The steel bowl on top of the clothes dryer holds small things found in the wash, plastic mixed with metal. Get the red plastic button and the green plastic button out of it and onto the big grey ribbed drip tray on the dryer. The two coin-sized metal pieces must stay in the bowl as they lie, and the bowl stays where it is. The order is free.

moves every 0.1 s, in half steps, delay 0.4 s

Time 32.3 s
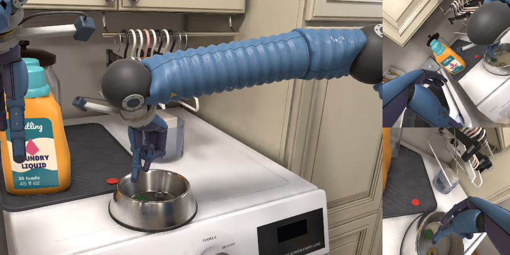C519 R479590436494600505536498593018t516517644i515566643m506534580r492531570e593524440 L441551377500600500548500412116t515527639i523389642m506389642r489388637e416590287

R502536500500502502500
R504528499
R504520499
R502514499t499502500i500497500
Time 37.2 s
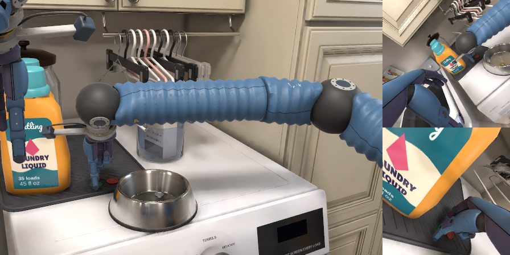C519 R451605453500600502481498598007t516522644i515555642m506535577r491532566e581552445 L441551377500600500548500412116t515527639i523389642m506389642r489388637e416590287

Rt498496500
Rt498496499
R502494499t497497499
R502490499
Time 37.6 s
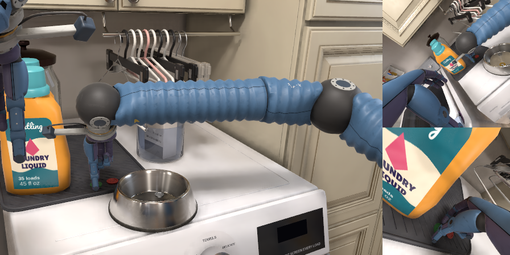C519 R451605453500600502481498598016t516519645i515566643m506534580r492531570e581552445 L441551377500600500548500412116t515527639i523389642m506389642r489388637e416590287

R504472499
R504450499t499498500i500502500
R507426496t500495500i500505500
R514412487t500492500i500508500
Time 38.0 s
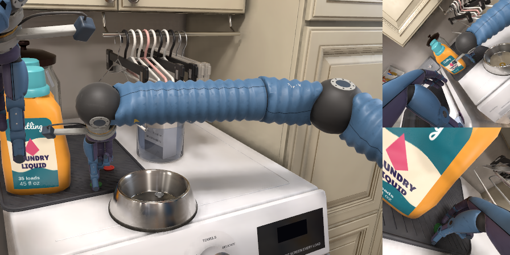C519 R451605453500600502481498598018t516516644i515566643m506534580r492531570e580552445 L441551377500600500548500412116t515527639i523389642m506389642r489388637e416590287

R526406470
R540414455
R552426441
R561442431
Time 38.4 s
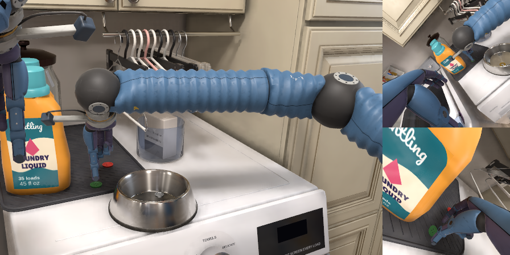C519 R451597453500600502481498598021t516515644i515568643m506534580r492531570e581547444 L441551377500600500548500412116t515527639i523389642m506389642r489388637e416590287

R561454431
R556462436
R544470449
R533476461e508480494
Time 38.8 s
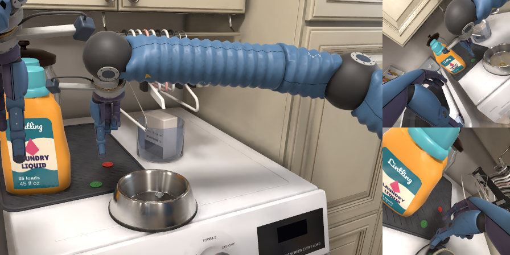C519 R458579444499600502481497598030t516509644i515574643m506534580r492531570e587537443 L441551377500600500548500412116t515527639i523389642m506389642r489388637e416590287

R518486478e500486492
hold
hold
hold
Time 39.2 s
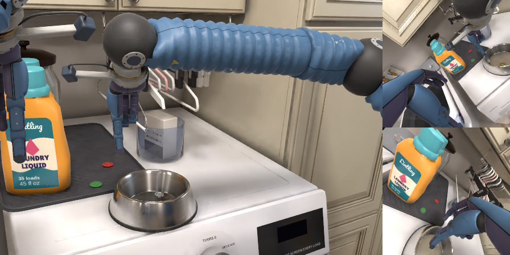C519 R469571432499600503481497598030t516509644i515574643m506534580r492531570e594530444 L441551377500600500548500412116t515527639i523389642m506389642r489388637e416590287

hold
R504496499
hold
hold
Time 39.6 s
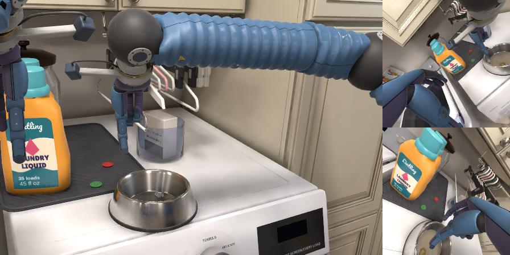C519 R471570429499600502481498598030t516509644i515574643m506534580r492531570e595528443 L441551377500600500548500412116t515527639i523389642m506389642r489388637e416591287

hold
hold
hold
hold
